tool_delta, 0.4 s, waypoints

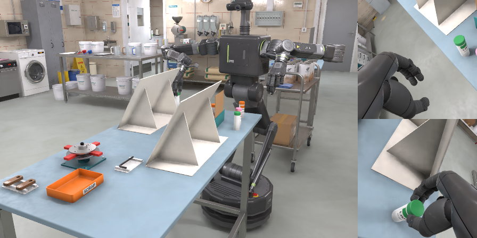R -13 432 1910, 0 100 0, -56 -1 -83, 22, tips 15 28 124, 23 65 125, 7 66 125, -10 40 62, -21 39 56. L 453 328 1507, 0 100 0, 52 0 85, 31, tips 15 -24 124, 24 -70 125, 6 -69 125, -10 -40 66, -21 -39 60. Base. Camera 1380, 0 30 95, 100 1 0

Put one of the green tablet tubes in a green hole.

R508495460501500500485t501518495i499491498m499490497r500500496l500501497 L500499501500500500499t500501500i499500500m500500500r500499499l500500500 B500500500
